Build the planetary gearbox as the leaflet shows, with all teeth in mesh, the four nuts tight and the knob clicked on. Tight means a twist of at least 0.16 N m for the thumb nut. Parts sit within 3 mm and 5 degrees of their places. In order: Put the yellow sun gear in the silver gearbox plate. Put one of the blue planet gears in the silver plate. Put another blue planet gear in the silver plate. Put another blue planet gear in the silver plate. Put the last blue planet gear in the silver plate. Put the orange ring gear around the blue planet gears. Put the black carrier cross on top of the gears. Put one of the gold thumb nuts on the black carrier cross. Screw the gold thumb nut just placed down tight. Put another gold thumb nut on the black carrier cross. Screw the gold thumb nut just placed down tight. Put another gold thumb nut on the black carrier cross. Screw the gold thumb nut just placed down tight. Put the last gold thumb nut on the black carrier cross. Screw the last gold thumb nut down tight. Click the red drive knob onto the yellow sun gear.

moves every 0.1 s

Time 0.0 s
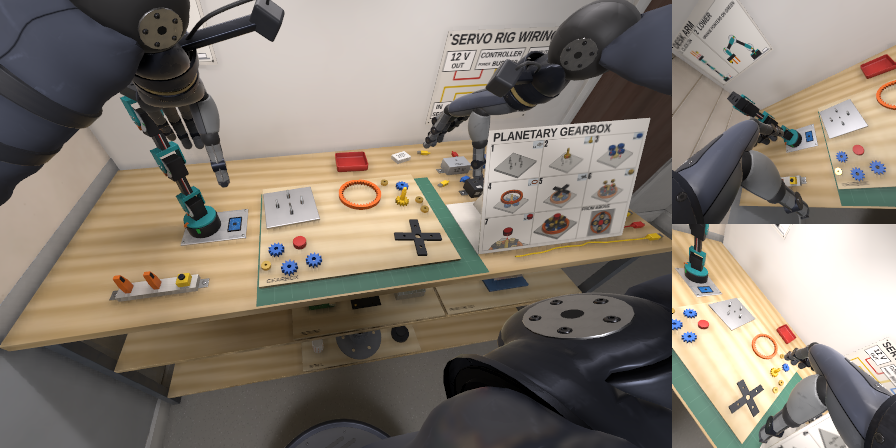C547 R551569356500600500451500587096t515488623i521606624m504606625r487607622l472604602e617518275 L453556334500600500549500413096t515512623i521394624m504394625r487393622l472396602e405546276 E471546

hold
R500497500 L500497500
R500491500e500491500 L500491500e500491500
R500483500e500482500 L500483500e500483500
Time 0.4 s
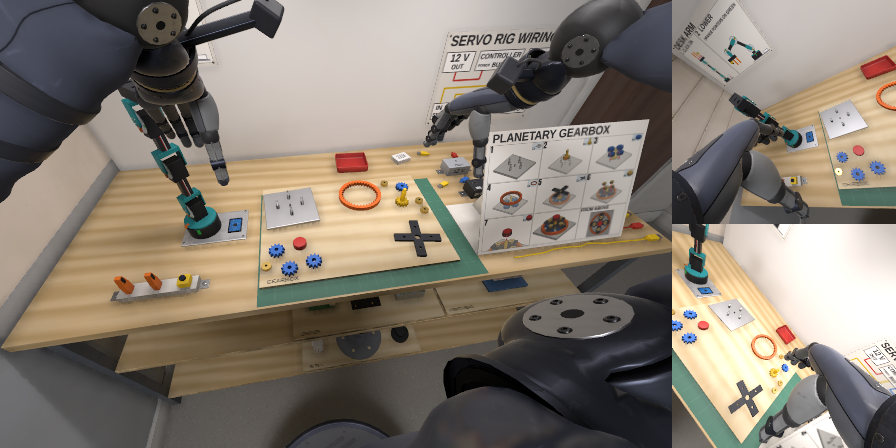C547 R551569356500600500451500587096t515488623i521606624m504606625r487607622l472604602e617519275 L453556334500600500549500413096t515512623i521394624m504394625r487393622l472396602e405547276 E471546

R500476499e500477500 L500476499e500477500
R500472499e500477500 L500473499e501475500
R500473500e500477500 L500473500e501475500
R500477500e500478500 L500476500e500477500
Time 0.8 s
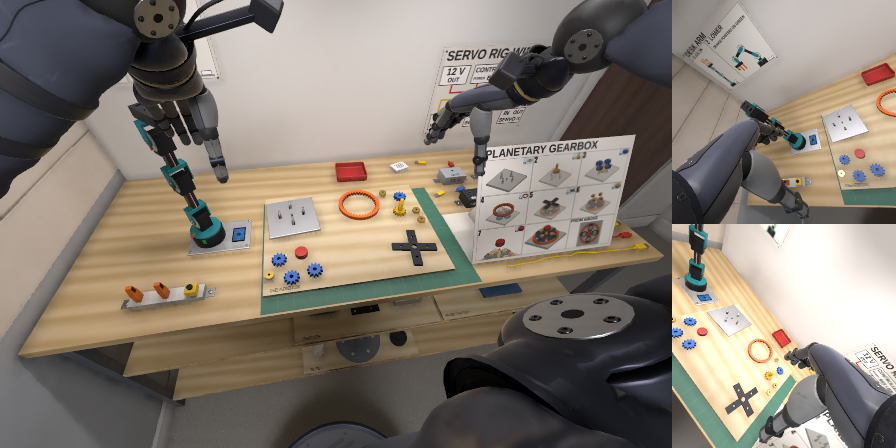C547 R552568356500600500451500587096t515488623i521606624m504606625r487607622l472604602e617519275 L453555334500600500549500413096t515512623i521394624m504394625r487393622l472396602e405546276 E471546

R500479500e500478500 L500479500e500478500
R500482500e500478500 L500482500e499481500
R500489500e500483500 L499489500e498487499
hold
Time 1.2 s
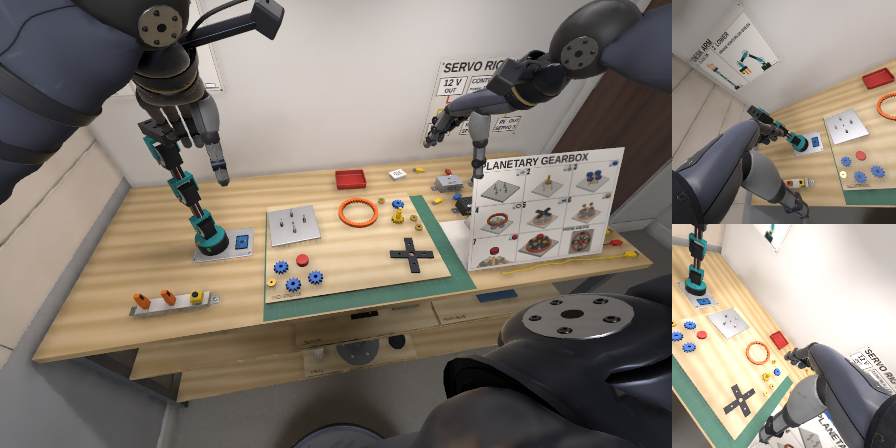C547 R552569356500600500451500587096t515488623i521606624m504606625r487607622l472604602e617518275 L453556334500600500549500413096t515512623i521394624m504394625r487393622l472396602e405546276 E471546

hold
L500500500
R500499500
hold
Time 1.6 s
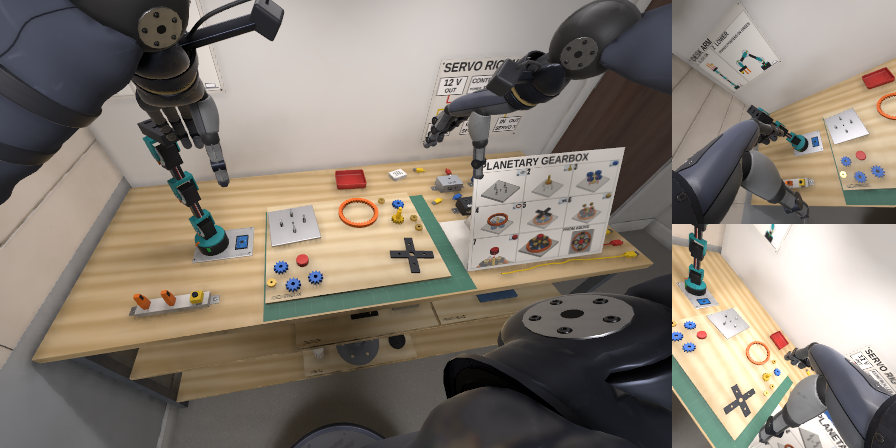C547 R552569356500600500451500587096t515488623i521606624m504606625r487607622l472604602e617518275 L453556334500600500549500413096t515512623i521394624m504394625r487393622l472396602e404546276 E471546

B499500498
B498500491
B496500481
B493500471
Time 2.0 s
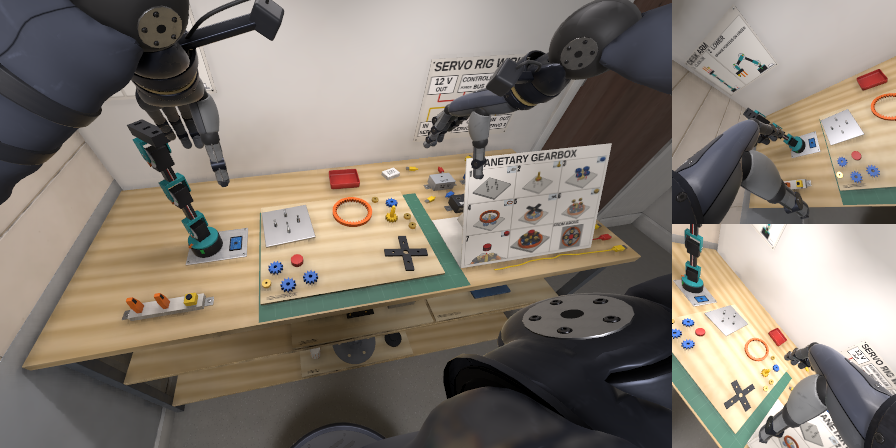C547 R552569356500600500451500587096t515488623i521606624m504606625r487607622l472604602e617518276 L453556334500600500549500413096t515512623i521394624m504394625r487393622l472396602e404546275 E471546

L502499499 B491500461
R502499498 L503499499 B489500452
B487501444
R501500499 B485501438
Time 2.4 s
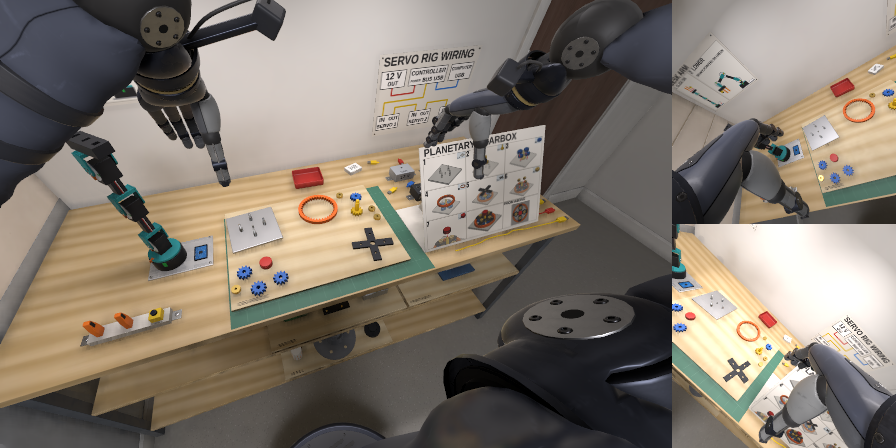C547 R552569356500600500451500587096t515488623i521606624m504606625r487607622l472604602e618518275 L454556334500600500549500413096t515512623i521394624m504394625r487393622l472396602e405546276 E471546

B483501432
R501499499 B482501427
L501499499 B481501422
B481501419
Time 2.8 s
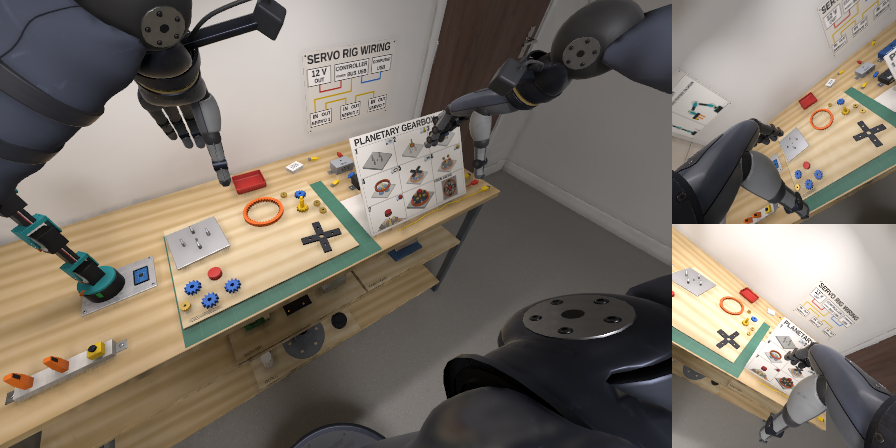C547 R552569356500600500451500587096t515488623i521606624m504606625r487607622l472604602e615518279 L454556334500600500549500413096t515512623i521394624m504394625r487393622l472396602e403546274 E471546

R500500499 B480502417
B480502417
B480502419
B481501421
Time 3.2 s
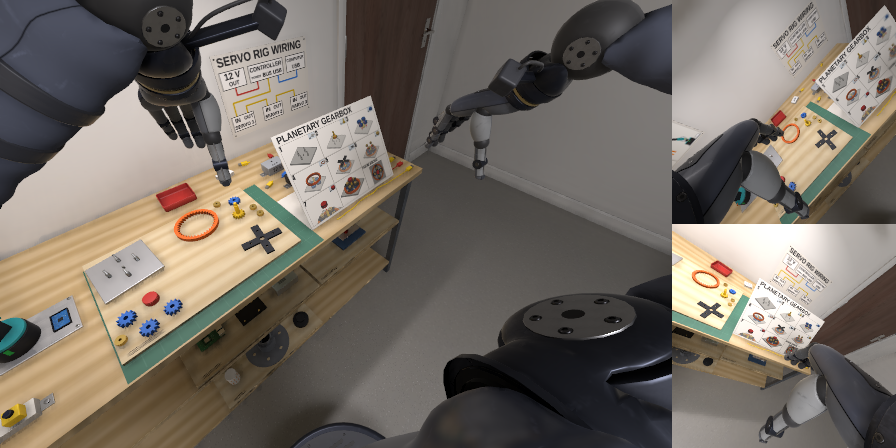C547 R552569356500600500451500587096t515488623i521606624m504606625r487607622l472604602e615518279 L454556334500600500549500413096t515512623i521394624m504394625r487393622l472396602e403546274 E471546

B482501424
B483501428
B484501434
B485501441
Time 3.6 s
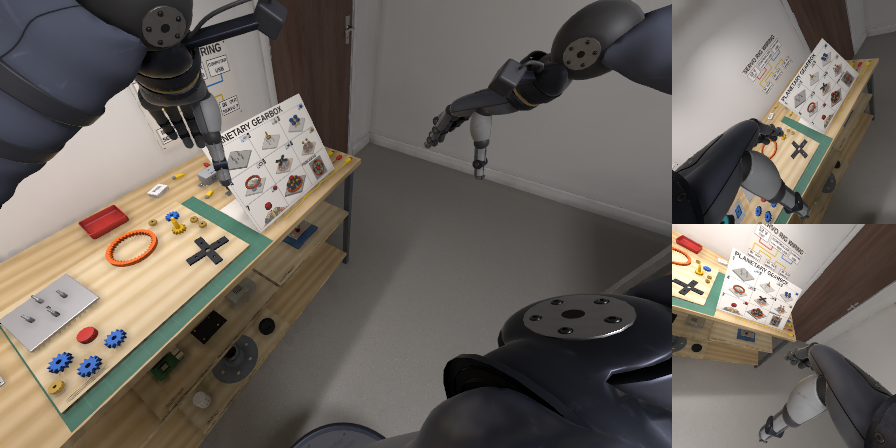C547 R552569356500600500451500587096t515488623i521606624m504606625r487607622l472604602e616518278 L454556334500600500549500413096t515512623i521394624m504394625r487393622l472396602e403546275 E471546

B487501449
L498500499 B490501457
B492501466
R497500501 B494500476
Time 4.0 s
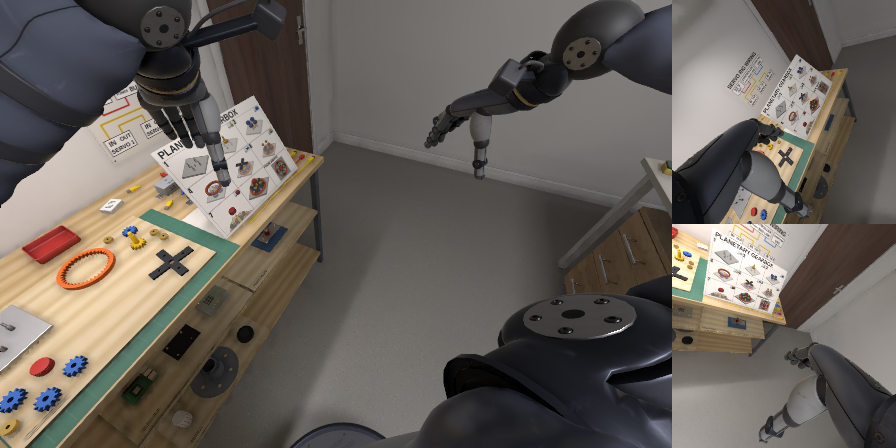C547 R552569356500600500451500587096t515488623i521606624m504606625r487607622l472604602e617518275 L454556334500600500549500413096t515512623i521394624m504394625r487393622l472396602e405546276 E471546

B496500486
R498500501 L498500500 B499500493
B504500490
B510500480
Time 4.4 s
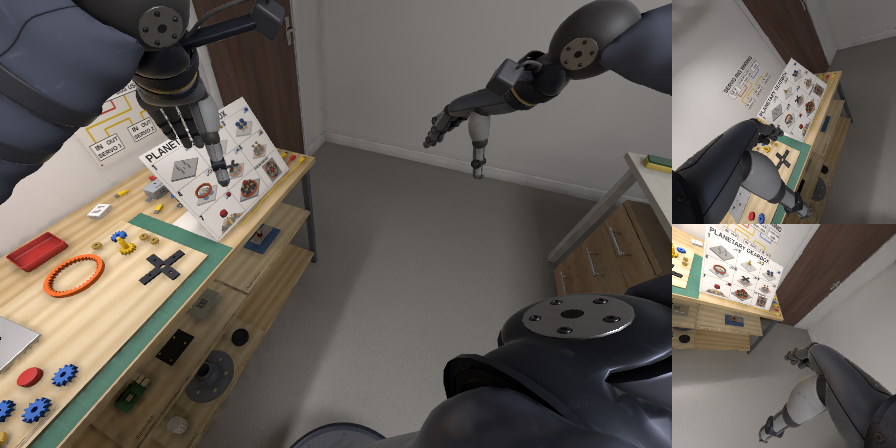C547 R551569356500600500451500587096t515488623i521606624m504606625r487607622l472604602e617518276 L453556334500600500549500413096t515512623i521394624m504394625r487393622l472396602e405546275 E471546

R500500501 B516500466
B522499454
B527499443
L501500501 B531499435
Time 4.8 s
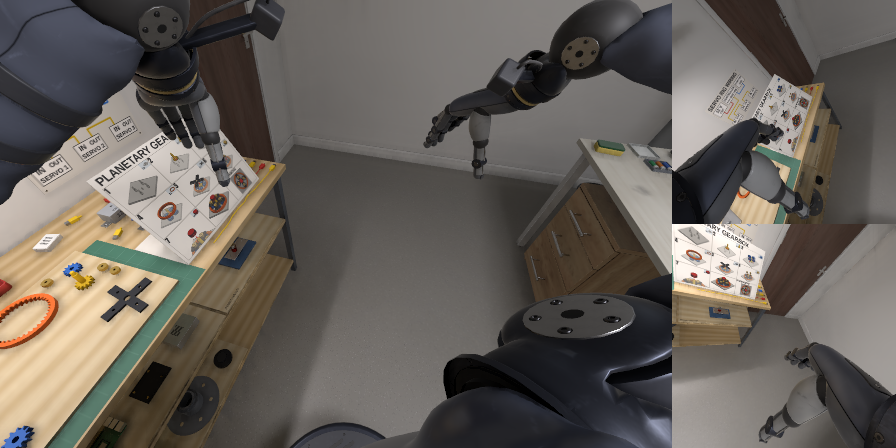C547 R552569356500600500451500587096t515488623i521606624m504606625r487607622l472604602e617518275 L453556334500600500549500413096t515512623i521394624m504394625r487393622l472396602e405546276 E471546

R501500500 L501500501 B533498428
B535498422
B537497421
B537497422
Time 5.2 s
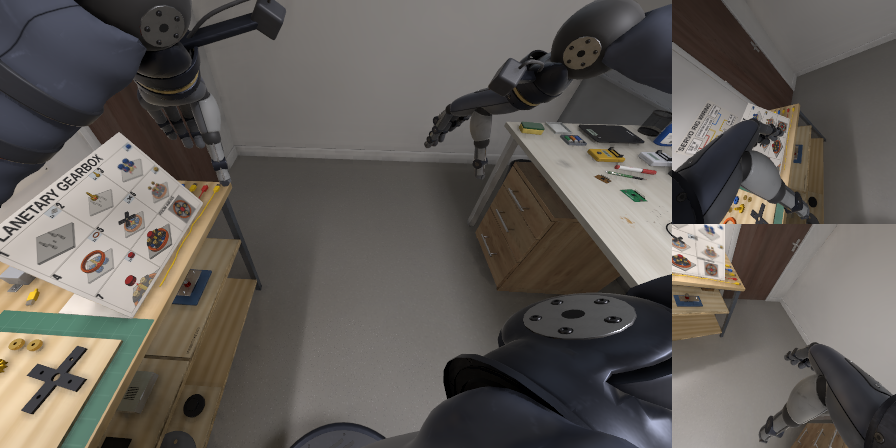C547 R552569356500600500451500587096t515488623i521606624m504606625r487607622l472604602e617518277 L454556334500600500549500413096t515512623i521394624m504394625r487393622l472396602e404546271 E471546

B535498424
B533498431
B530498436
B526498445
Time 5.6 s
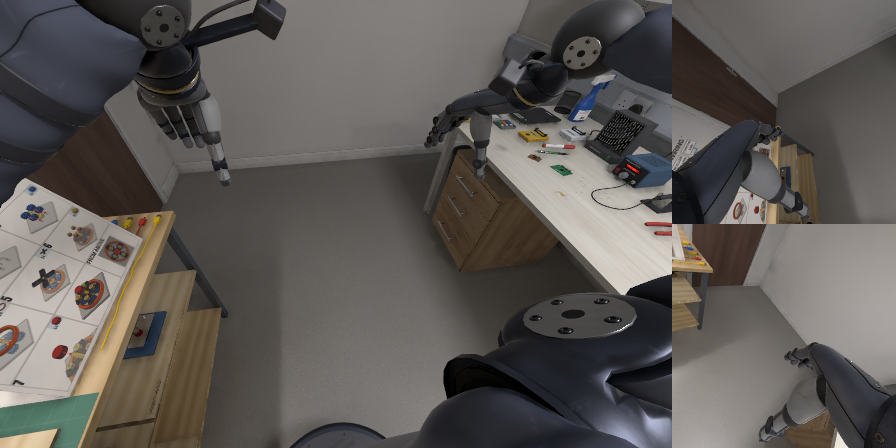C547 R552569356500600500451500587096t515488623i521606624m504606625r487607622l472604602e617518276 L454556334500600500549500413096t515512623i521394624m504394625r487393622l472396602e405546273 E471546

B520499457
R500500499 B515499470
L499499498 B509499483
R498499499 L498499497 B503500496
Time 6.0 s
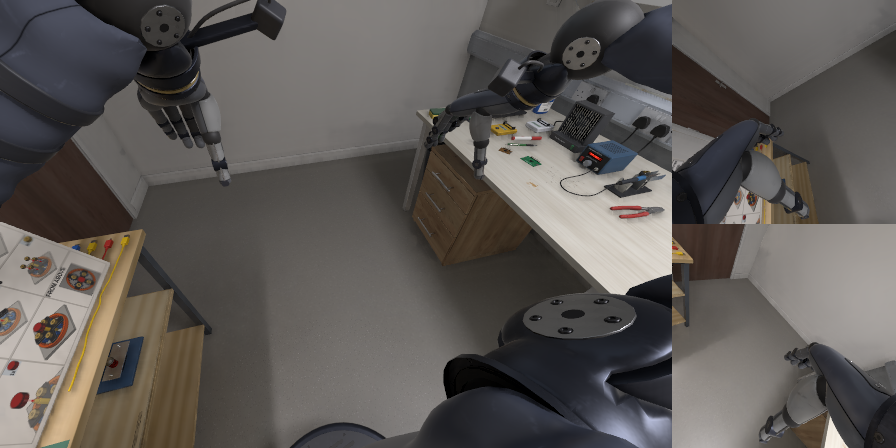C547 R552569356500600500451500587096t515488623i521606624m504606625r487607622l472604602e617518274 L454556334500600500549500413096t515512623i521394624m504394625r487393622l472396602e405546275 E471546

R498499499 B500500511
B499500526
R498499500 L498500499 B500500540
B500500552
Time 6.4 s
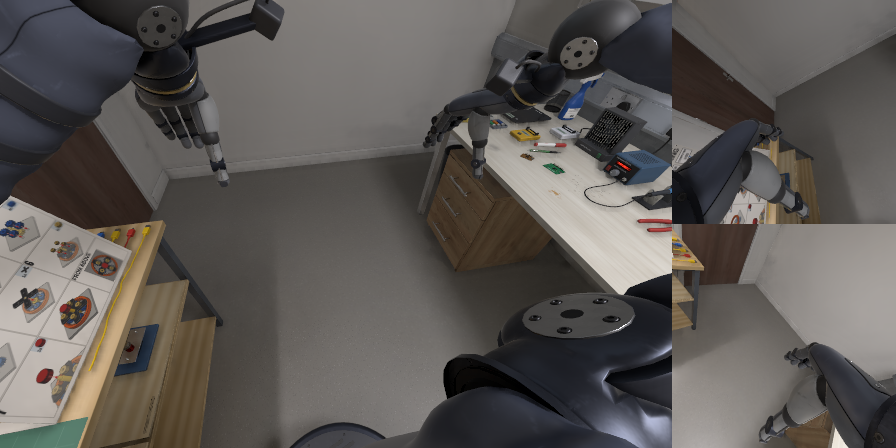C547 R551569356500600500451500587096t515488623i521606624m504606625r487607622l472604602e618518273 L453556334500600500549500413096t515512623i521394624m504394625r487393622l472396602e405546278 E471546

R497500501 B500500562
L498500500 B500500570
B500500574
B500500575
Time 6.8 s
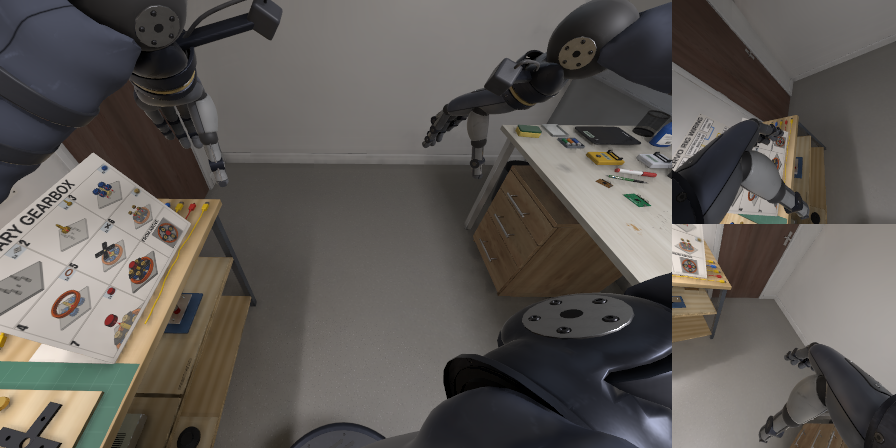C547 R551569356500600500451500587096t515488623i521606624m504606625r487607622l472604602e619518273 L453556334500600500549500413096t515512623i521394624m504394625r487393622l472396602e406546278 E471546

B500500573
B500500568
B500500561
B500500550
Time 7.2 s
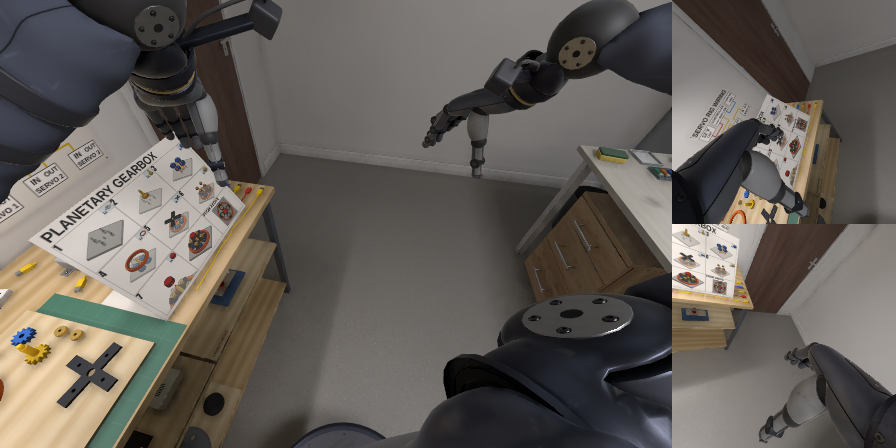C547 R551569356500600500451500587096t515488623i521606624m504606625r487607622l472604602e619518273 L453556334500600500549500413096t515512623i521394624m504394625r487393622l472396602e406546278 E471546

B500500537
R501500499 B500500523
R502500499 L502500500
R503500499
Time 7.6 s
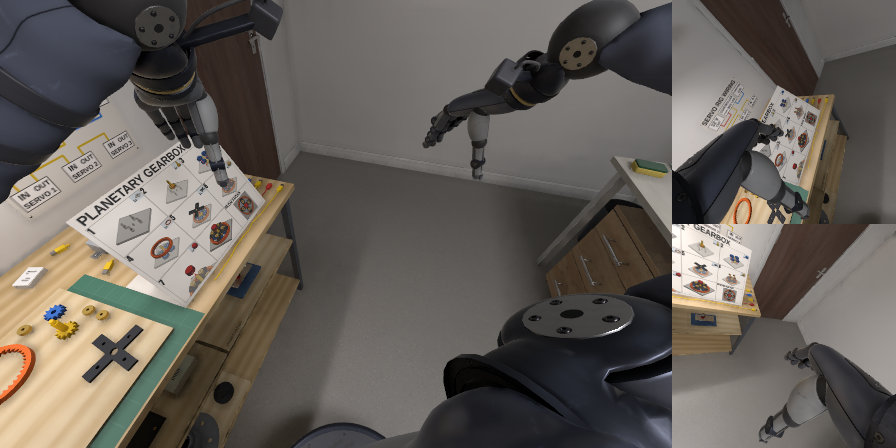C547 R551569356500600500451500587096t515488623i521606624m504606625r487607622l472604602e618518276 L453556334500600500549500413096t515512623i521394624m504394625r487393622l472396602e405546276 E471546

L502500500
hold
hold
hold
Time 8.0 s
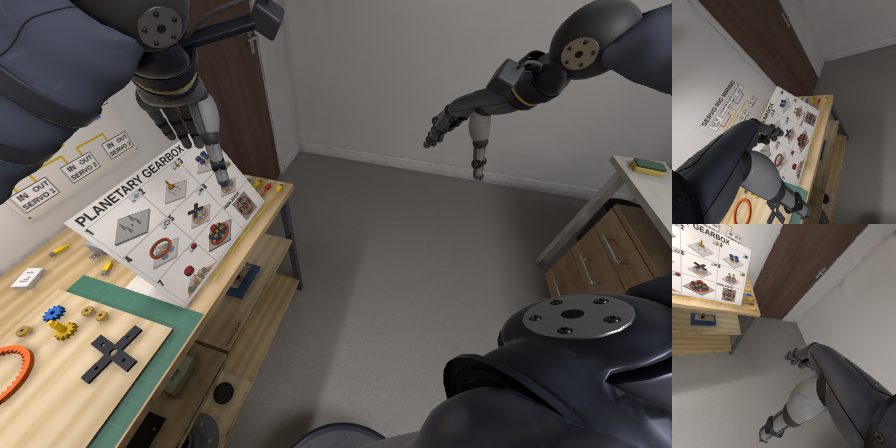C547 R552569356500600500451500587096t515488623i521606624m504606625r487607622l472604602e617518275 L453556334500600500549500413096t515512623i521394624m504394625r487393622l472396602e405546276 E471546

R500502500 L500502500
R500508500e500508500 L500508500e500508500
R500516500e500517500 L500516500e500517500
R500523500e500522500 L500523500e500523500
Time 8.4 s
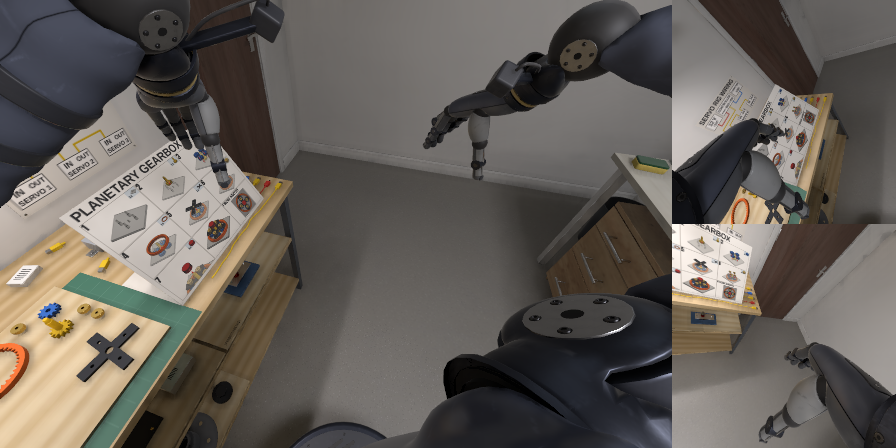C547 R552569356500600500451500587096t515488623i521606624m504606625r487607622l472604602e617517275 L453556334500600500549500413096t515512623i521394624m504394625r487393622l472396602e404545276 E471546

R500527500e500522500 L500527500e499525500
R500525500e500522500 L500525500e499524500
R500523499e500522500 L500523499e499523500
R500520499e500521500 L500520499e500521500
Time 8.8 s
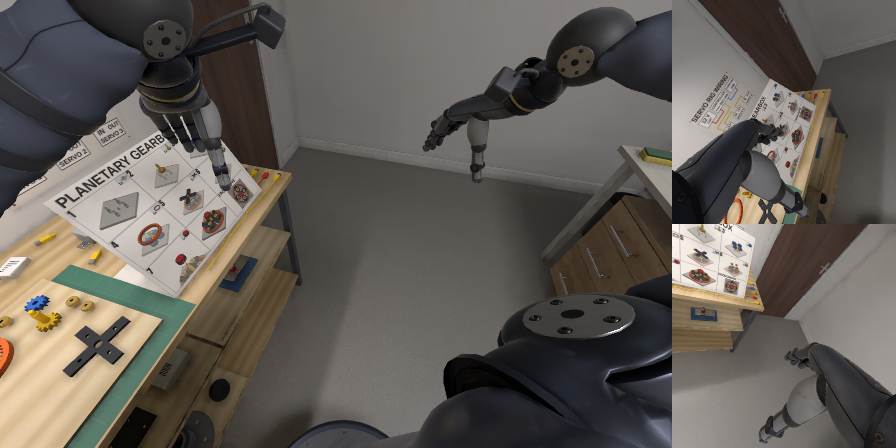C547 R552571356500600500451500587096t515488623i521606624m504606625r487607622l472604602e617518275 L453558334500600500549500413096t515512623i521394624m504394625r487393622l472396602e404547276 E471546

R500519500e500521500 L500520500e500520500
R500520500e500521500 L500520500e500521500
R500520500e500521500 L500519500e500520500
R499514500e500520500 L500514500e501516500
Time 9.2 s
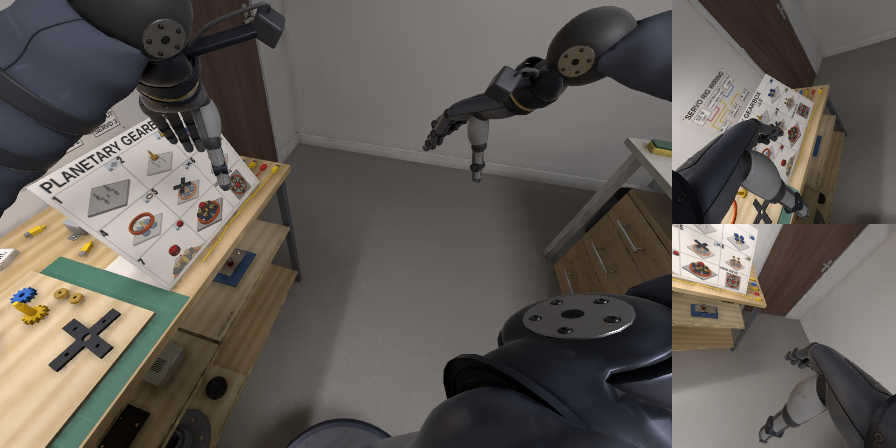C547 R552570356500600500451500587096t515488623i521606624m504606625r487607622l472604602e618517275 L453557334500600500549500413096t515512623i521394624m504394625r487393622l472396602e404546276 E471546

Re500512500 L500506500
R500501499
hold
hold
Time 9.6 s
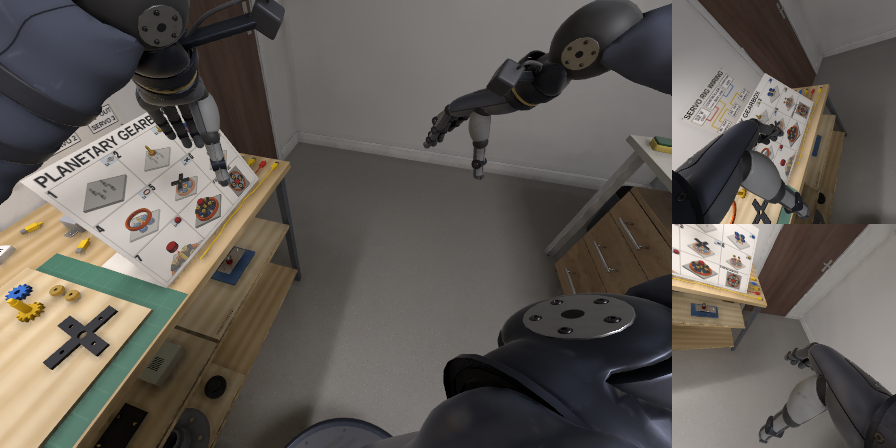C547 R552569356500600500451500587096t515488623i521606624m504606625r487607622l472604602e617518275 L453556334500600500549500413096t515512623i521394624m504394625r487393622l472396602e405546276 E471546

hold
E502500
R500500500 E514499
E539497
E571494
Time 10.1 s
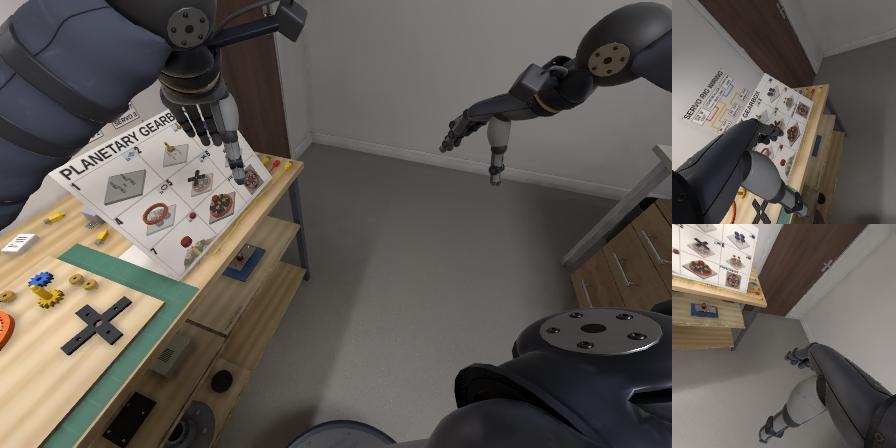C547 R562569350500600500459500591096t515488623i521606624m504606625r487607622l472604602e621518264 L463556338500600500541500409096t515512623i521394624m504394625r487393622l472396602e409546284 E476546

E603492
E630489
E648488
E658487
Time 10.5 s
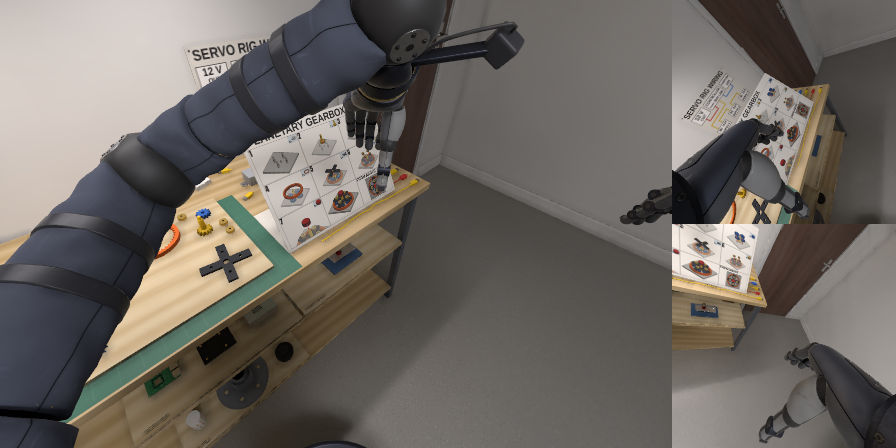C544 R616570299500600500512500599096t515488623i521606624m504606625r487607622l472604602e622519195 L525557340500600500488500401096t515512623i521394624m504394625r487393622l472396602e451547322 E507543

E657487
E647488
E627490
E599492
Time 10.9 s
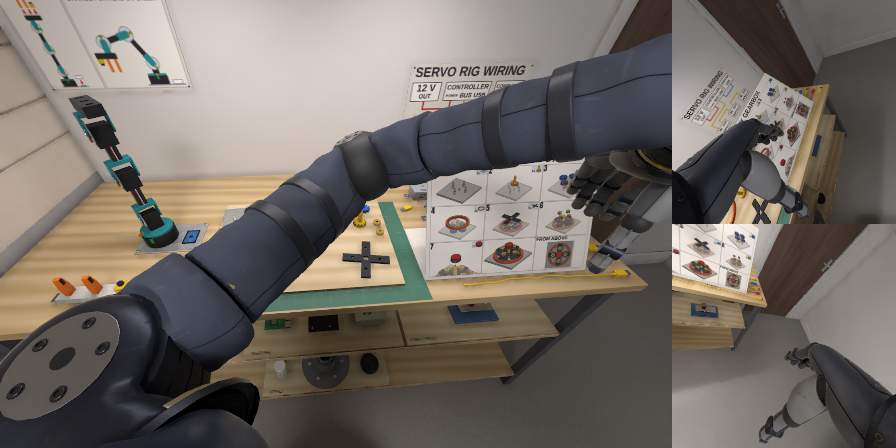C541 R636571225500600500563500578096t515488623i521606624m504606625r487607622l472604602e586520134 L580558309500600500437500422096t515512623i521394624m504394625r487393622l472396602e508548332 E539541

E565495
hold
hold
hold
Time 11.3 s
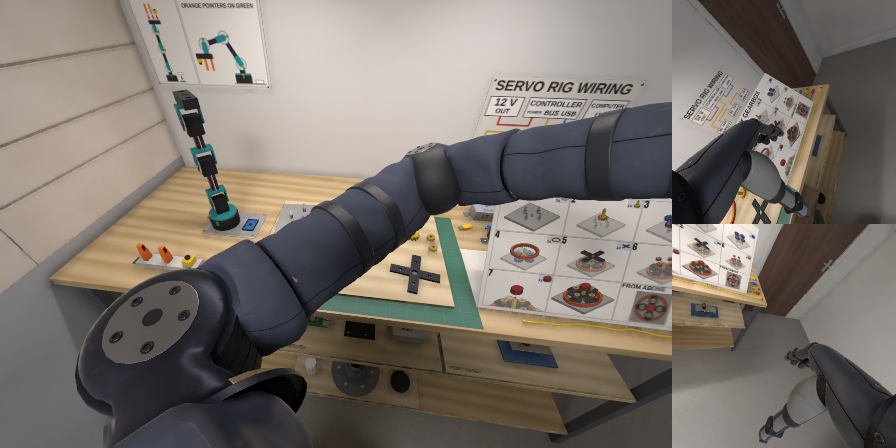C540 R632572195500600500579500562096t515488623i521606624m504606625r487607622l472604602e562520117 L596559288500600500422500438096t515512623i521394624m504394625r487393622l472396602e531548328 E552540

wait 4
Lm500502500
Li498500500m500519499r500511501l500502501
Li496500500m500544485r500542494l502524507
Li495500500m502555462r502563467l506554496
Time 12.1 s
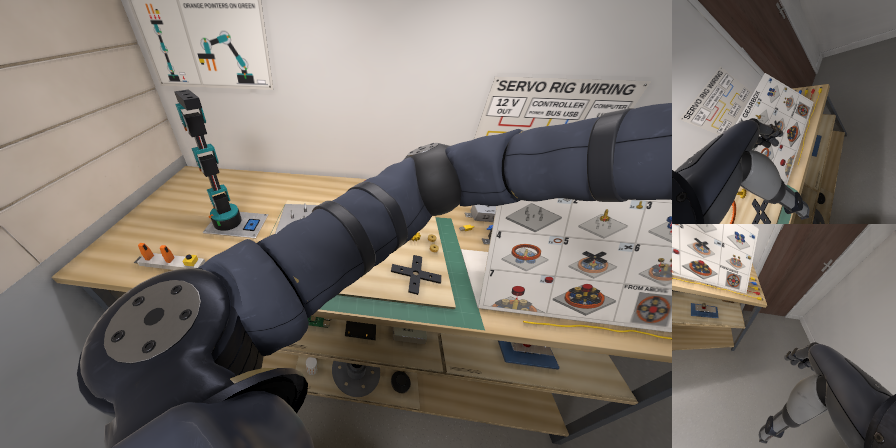C540 R632572194500600500579500562096t515488623i521606624m504606625r487607622l472604602e562520117 L596559288500600500421500438092t515512623i519394624m504416623r487410622l472402605e531548328 E552540

Lm502541456r503551448l507561468
Li498500500m502518469l505539455
Ll501511465
Lm500501494l500499484
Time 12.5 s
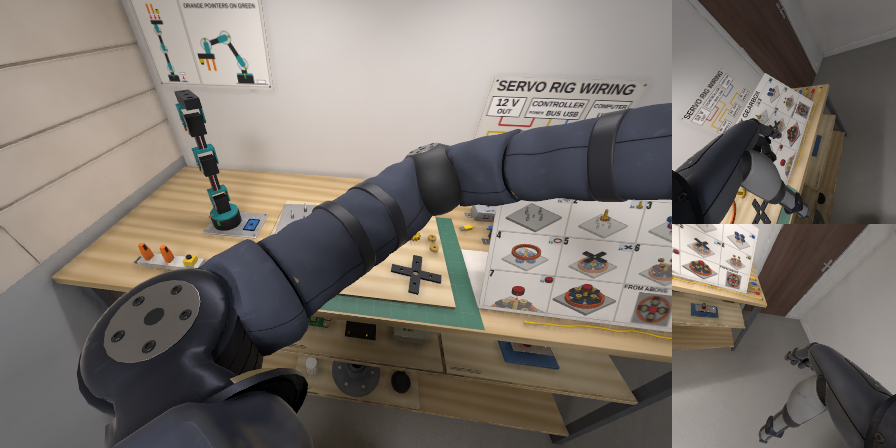C540 R632572194500600500579500562096t515488623i521606624m504606625r487607622l472604602e562520117 L596559288500600500421500438071t515512623i516395624m506456580r490460572l479463570e531548328 E552540

Lt500499500i500501500m500500495r500499495l500499494
L494503505t500491501i500509501l501500497e493499508
L486507513t500487501i500511501e481494520
L477512523499500499500t500485501i500515501r500500499e467492532
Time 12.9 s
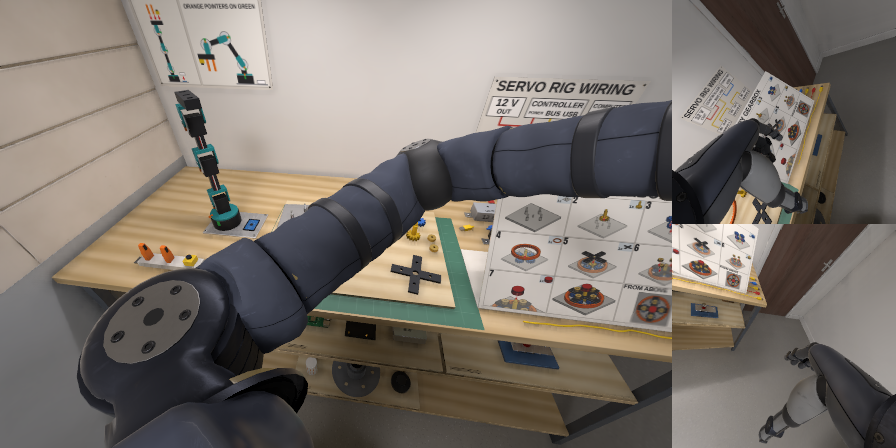C540 R632572194500600500579500562096t515488623i521606624m504606625r487607622l472604602e562520117 L594560290500600500421500438063t515507624i516401625m506456574r490460567l479461560e527547331 E552540

L469516531498500499500t500487500i500514500e455490538
L463520536498501499500t500495500i500502500e443490541
L459522540497501498500t500485500i500514500m500500499r500500498l500500498e434494539
L456524542497501498500t500495500i500505500m501500500r500500499l500500499e432510535
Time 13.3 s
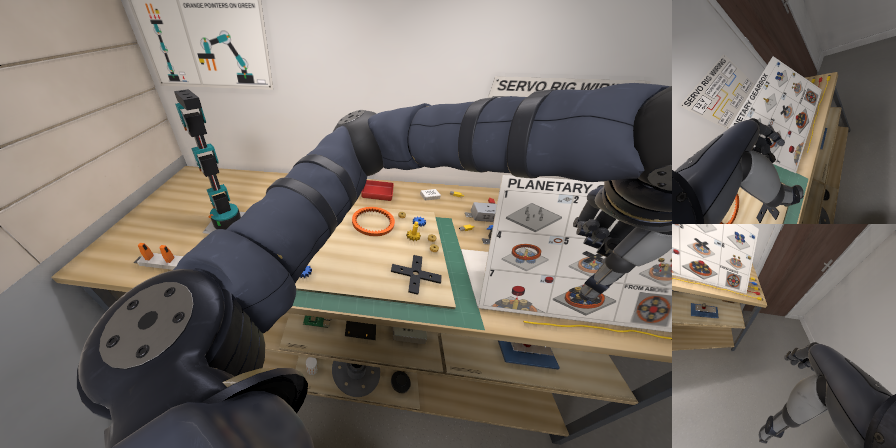C540 R632572194500600500579500562096t515488623i521606624m504606625r487607622l472604602e562520117 L579568305503600497421501439041t515491624i515414626m506456574r490460566l479461560e504544348 E552540

L456524543497501499500t500486499i500514499m500500499e433521528
L458525544497501499500t500502500i500498500m500500501r500500501l500500501e431525521
L459525545497501498500e427527514
L463525546497501498500e429526507
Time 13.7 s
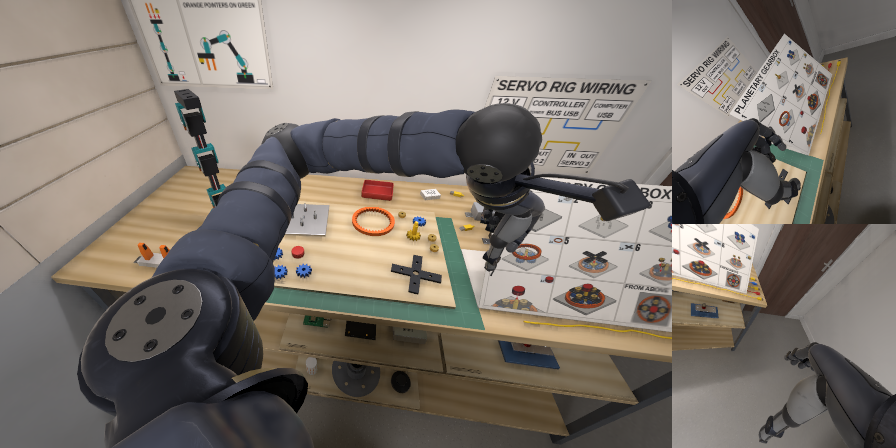C540 R632572194500600500579500562096t515488623i521606624m504606625r487607622l472604602e562520117 L561579324506600493420500440032t515486624i515421625m506456574r490460566l479461559e474554357 E552540

L468526548497500498500t500502500e431520499
L475526551496500498500
L482524555497501498500
L489524558497501498500
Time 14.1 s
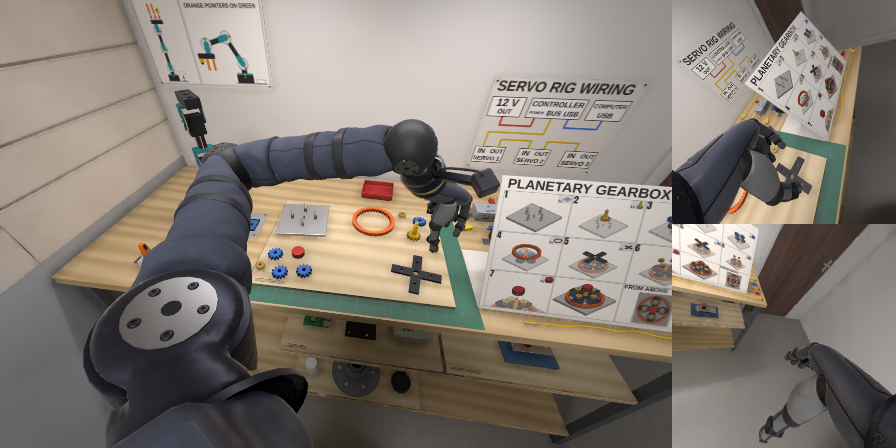C540 R632571194500600500579500562096t515488623i521606624m504606625r487607622l472604602e562521117 L550590345508599488419500441035t515488624i516419626m506456574r490460566l479461560e449561356 E552540

L496524559497501498500
L502524560497500498500
L506524560498500498500
L508525559498500497500
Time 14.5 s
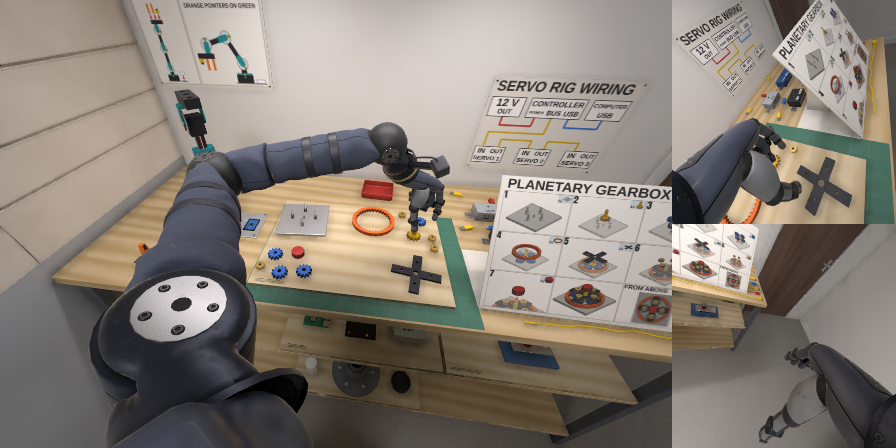C540 R632572194500600500579500562096t515488623i521606624m504606625r487607622l472604602e562520117 L550600370511598483419499442035t515488624i516419626m506456574r490460566l479461560e445564354 E552540

L509525556498500498500
L508526550499500498500
L508526543499501498500e520507503
L506525531e517507502
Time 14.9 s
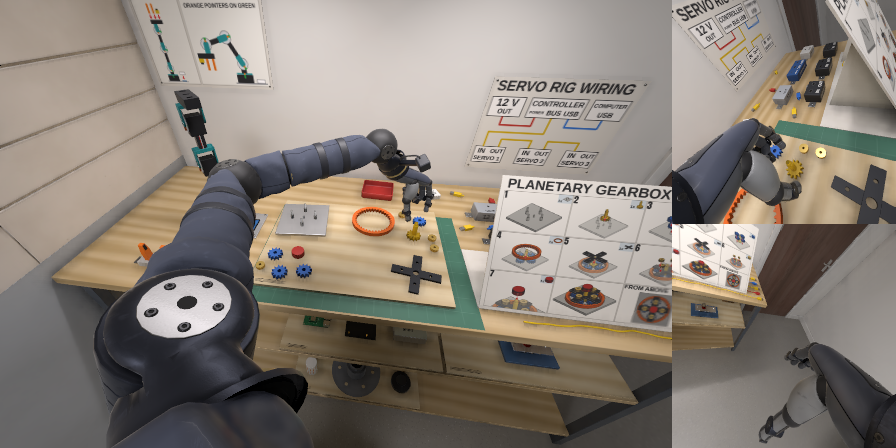C540 R632572194500600500579500562096t515488623i521606624m504606625r487607622l472604602e562520117 L553611392513597480418499443035t515488624i516419626m506456575r490460566l479461560e453568356 E552540

L504523517
L502518506
hold
hold
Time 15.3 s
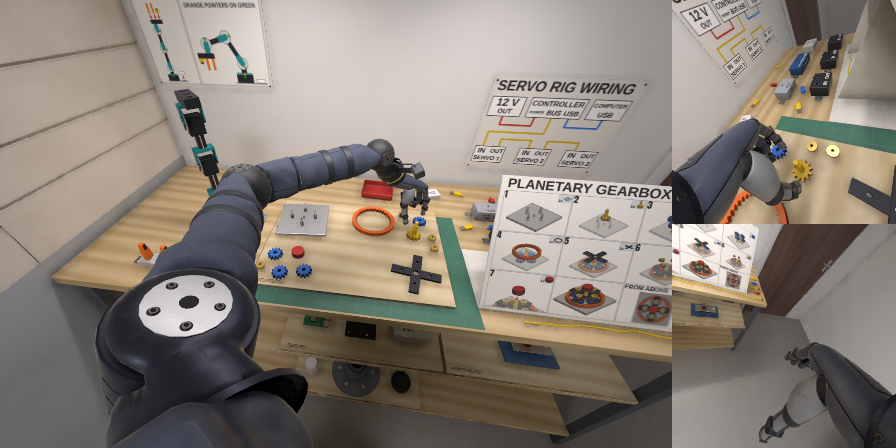C540 R632571194500600500579500562096t515488623i521606624m504606625r487607622l472604602e562520117 L554618397514597480418500443035t515488624i516419626m506456575r490460566l479461560e456570356 E552540

hold
hold
L501510499
L501520498
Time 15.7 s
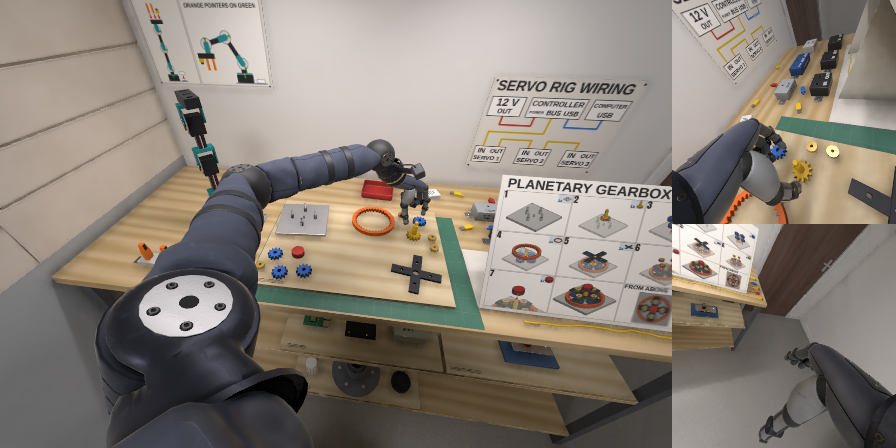C540 R632571194500600500579500562096t515488623i521606624m504606625r487607622l472604602e562520117 L554619397514597480418500443035t515488624i516419626m506456575r490460566l479461560e456571356 E552540

L502526498500501500500
L504527498
L504523497500501500500
L502517497
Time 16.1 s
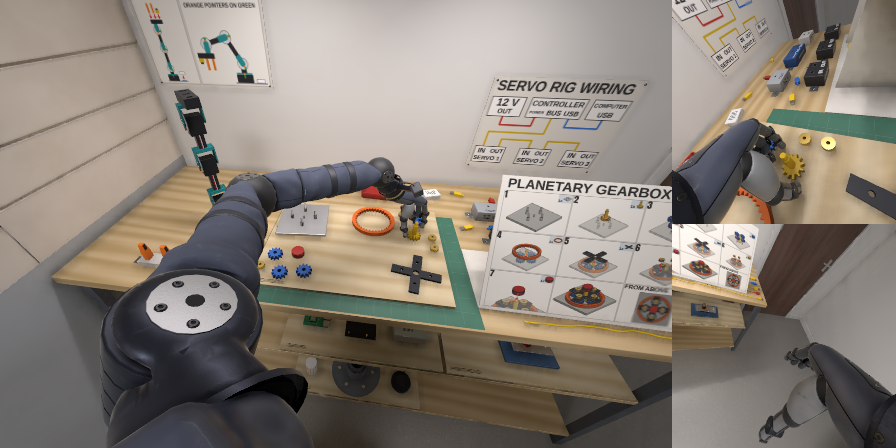C540 R632571194500600500579500562096t515488623i521606624m504606625r487607622l472604602e562520117 L555630396513597480417500444035t515488624i516419626m506456575r490460566l479461560e458575355 E552540

L501508498
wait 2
L500500500
hold
L500501500
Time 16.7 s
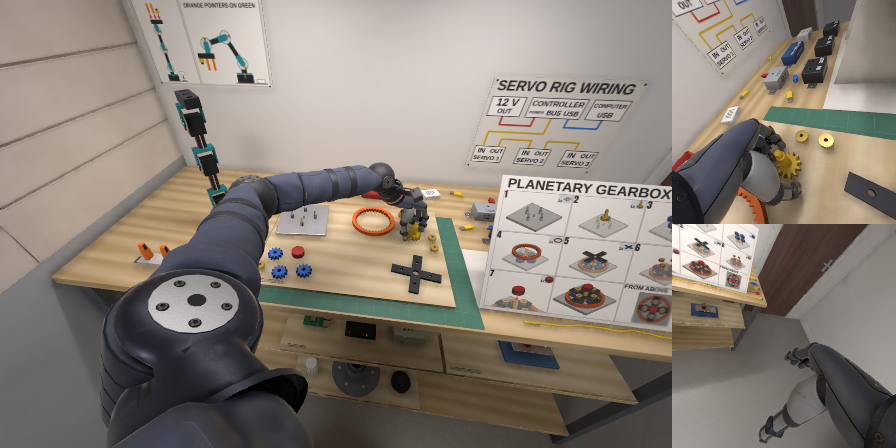C540 R632571194500600500579500562096t515488623i521606624m504606625r487607622l472604602e562520117 L555632395513597480417500444035t515488624i516419626m506456575r490460566l479461560e458576355 E552540

L501502499
hold
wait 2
Lt500495500i500505500
hold
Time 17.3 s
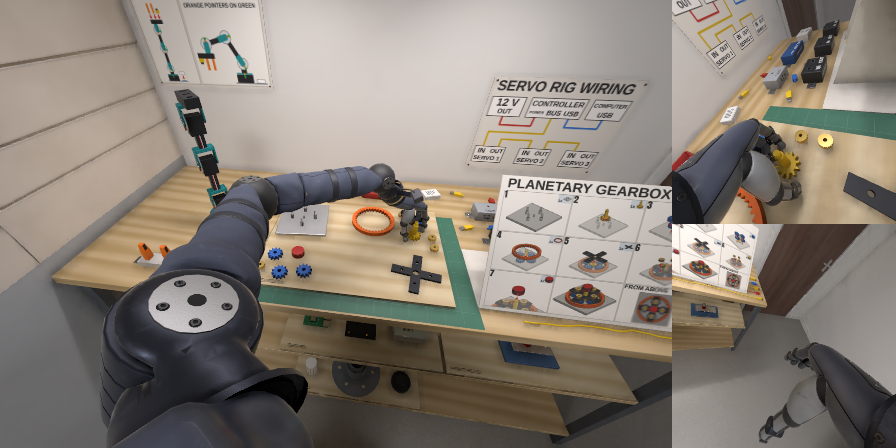C540 R632571194500600500579500562096t515488623i521606624m504606625r487607622l472604602e562520117 L556633395513597480417500444034t515487624i516420626m506456575r490460566l479461560e459576355 E552540

Lt500495500i500505500
Lt500496500i500505500
Lt500496500i500505500
Lt500496500i500505500
